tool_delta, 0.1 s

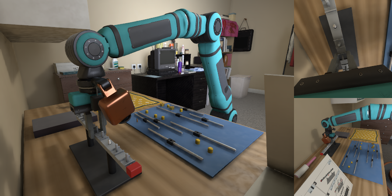R -148 209 401, 0 100 0, 79 0 62, 24. Base. Camera 303, -1 27 96, 100 3 0

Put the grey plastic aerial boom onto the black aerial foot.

R500500501500500500518 B500500500
